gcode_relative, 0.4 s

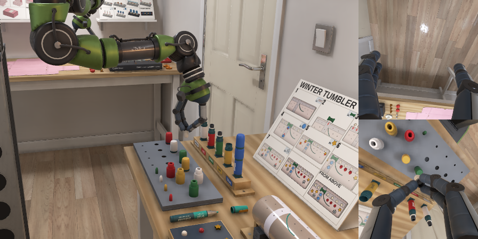R 429 -210 131, -12 15 -98, -62 76 19, 2, tips 0 -9 144, 12 11 146, -12 10 147. L 254 741 238, 0 0 -100, -100 0 0, 126, tips 0 75 145, 12 -74 147, -12 -74 147. Base. Camera 22 -1178 519, 34 88 -33, 93 -36 2

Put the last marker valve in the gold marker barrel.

T1 G91 G1 X45.7 Y-31.1 Z7.4 A0.7 B0.3 C0.6 S0.0
